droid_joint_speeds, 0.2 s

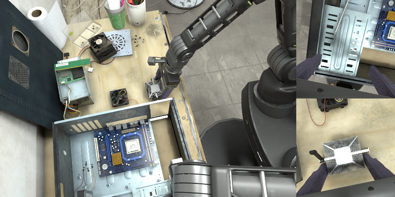R joints 5 11 -5 124 -31 30 11, 481 -283 27, 26 1 -97, 3 -100 0, 83. L joints -41 24 -30 82 -8 81 14, 518 127 223, 0 0 -100, 0 -100 0, 110. Torso joints 573. Camera 586 141 885, -5 -41 -91, -98 18 -3

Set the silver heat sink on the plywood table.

[0.00, -0.01, 0.00, 0.00, 0.01, 0.00, -0.02, 0.21, 0.00, 0.00, 0.00, 0.00, 0.00, 0.00, 0.00, 0.00, 0.000]
